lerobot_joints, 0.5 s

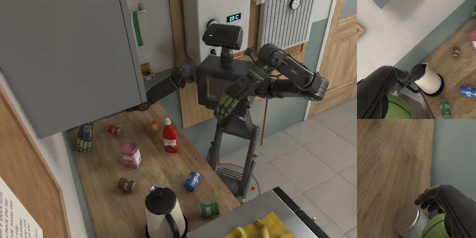R joints 49 43 16 45 40 -79 -80, 544 -626 945, 12 -32 -94, 83 55 -8, 77, tips 15 1 124, 21 93 126, 4 93 125, -12 94 122, -28 95 107. L joints 130 45 -82 77 114 -89 2, 470 201 1386, 4 -5 -100, -75 66 -7, 96, tips 15 12 123, 21 -106 124, 4 -106 125, -13 -107 122, -28 -104 102. Torso joints 465. Base. Camera 1242 465 2002, -65 -43 -62, -48 87 -9
{"right_j1.pos": 48.7, "right_j2.pos": 43.2, "right_j3.pos": 16.1, "right_j4.pos": 44.8, "right_j5.pos": 40.3, "right_j6.pos": -79.0, "right_j7.pos": -80.1, "right_grip.pos": 81, "right_thumb_x.pos": 14.9, "right_thumb_y.pos": 0.8, "right_thumb_z.pos": 124.0, "right_index_x.pos": 20.9, "right_index_y.pos": 93.1, "right_index_z.pos": 125.5, "right_middle_x.pos": 4.1, "right_middle_y.pos": 93.4, "right_middle_z.pos": 125.2, "right_ring_x.pos": -12.4, "right_ring_y.pos": 94.2, "right_ring_z.pos": 121.6, "right_little_x.pos": -28.1, "right_little_y.pos": 94.7, "right_little_z.pos": 106.7, "left_j1.pos": 130.4, "left_j2.pos": 45.1, "left_j3.pos": -82.2, "left_j4.pos": 77.4, "left_j5.pos": 114.1, "left_j6.pos": -89.3, "left_j7.pos": 1.9, "left_grip.pos": 100, "left_thumb_x.pos": 15.1, "left_thumb_y.pos": 12.0, "left_thumb_z.pos": 123.1, "left_index_x.pos": 21.1, "left_index_y.pos": -105.7, "left_index_z.pos": 124.2, "left_middle_x.pos": 4.0, "left_middle_y.pos": -106.2, "left_middle_z.pos": 125.3, "left_ring_x.pos": -12.5, "left_ring_y.pos": -106.9, "left_ring_z.pos": 121.5, "left_little_x.pos": -28.1, "left_little_y.pos": -104.4, "left_little_z.pos": 102.2, "t1.pos": 465.1, "forward.pos": 0.0, "left.pos": 0.0, "turn_left.pos": 0.0}

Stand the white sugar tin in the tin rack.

{"right_j1.pos": 48.4, "right_j2.pos": 43.1, "right_j3.pos": 16.2, "right_j4.pos": 44.6, "right_j5.pos": 40.4, "right_j6.pos": -78.4, "right_j7.pos": -80.5, "right_grip.pos": 81, "right_thumb_x.pos": 15.0, "right_thumb_y.pos": 0.5, "right_thumb_z.pos": 124.0, "right_index_x.pos": 20.9, "right_index_y.pos": 93.4, "right_index_z.pos": 125.1, "right_middle_x.pos": 4.1, "right_middle_y.pos": 93.6, "right_middle_z.pos": 125.2, "right_ring_x.pos": -12.4, "right_ring_y.pos": 93.8, "right_ring_z.pos": 121.6, "right_little_x.pos": -28.1, "right_little_y.pos": 94.6, "right_little_z.pos": 106.8, "left_j1.pos": 130.4, "left_j2.pos": 45.1, "left_j3.pos": -82.2, "left_j4.pos": 77.4, "left_j5.pos": 114.1, "left_j6.pos": -89.3, "left_j7.pos": 1.9, "left_grip.pos": 100, "left_thumb_x.pos": 15.0, "left_thumb_y.pos": 12.0, "left_thumb_z.pos": 123.1, "left_index_x.pos": 21.1, "left_index_y.pos": -105.6, "left_index_z.pos": 124.2, "left_middle_x.pos": 4.0, "left_middle_y.pos": -106.2, "left_middle_z.pos": 125.3, "left_ring_x.pos": -12.6, "left_ring_y.pos": -106.9, "left_ring_z.pos": 121.5, "left_little_x.pos": -28.2, "left_little_y.pos": -104.4, "left_little_z.pos": 102.2, "t1.pos": 465.1, "forward.pos": 0.0, "left.pos": 0.2, "turn_left.pos": 0.0}
